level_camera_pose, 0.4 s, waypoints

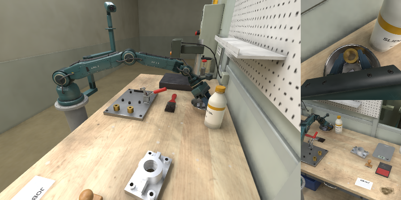R 311 368 631, 56 72 -42, -60 0 -80, 40. Camera 413, -1 47 89, 100 2 0
R578592408556572458440500420040

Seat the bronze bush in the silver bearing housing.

R577585408556572458440500420030
